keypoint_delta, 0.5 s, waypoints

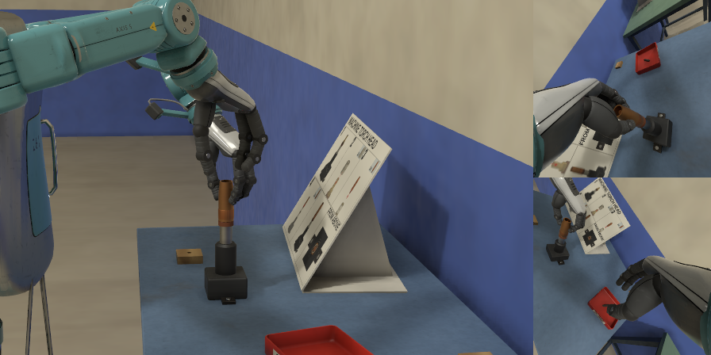R -52 249 1216, 1 100 0, 81 0 59, 40, tips 15 19 124, 24 74 125, 6 74 125. L -63 363 1506, 0 100 1, -82 -1 57, 18, tips 18 -31 124, 24 -66 125, 6 -62 124. Base. Camera 545, 0 22 98, 100 -2 0

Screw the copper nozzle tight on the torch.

R499500499504501503497501498t500500500i500500500m500500500 L499500497525500498473500498t504467485i497522492m500513494 B500500500
